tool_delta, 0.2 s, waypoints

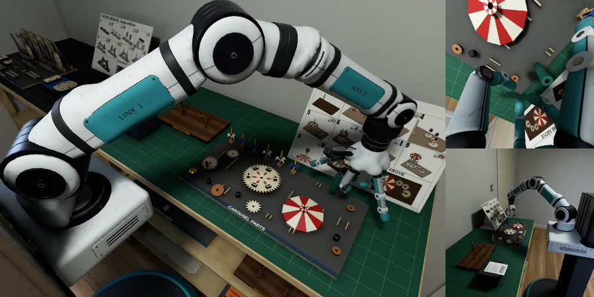R 366 549 489, -1 100 0, 83 0 55, 30, tips 0 -23 132, 113 -37 129, 13 18 133, -14 19 133, -111 -36 131. Base. Camera 644, 1 65 76, 100 -1 0

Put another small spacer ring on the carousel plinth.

R478505559499500495501t500501500i499500501m500501500r500500500l498500498 B500500499
